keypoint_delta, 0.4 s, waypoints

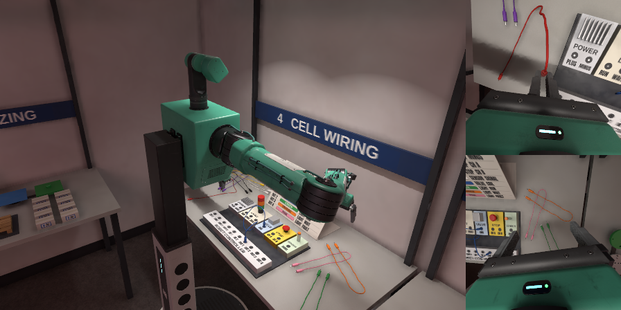R 429 751 1061, 24 94 25, 72 0 -69, 110. L -71 931 1595, 0 96 28, 64 22 -74, 11. Base. Camera 1089, 0 42 91, 100 1 0

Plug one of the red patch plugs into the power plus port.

R500500500500500500501500500 L529526461578464547588477527 B500500500
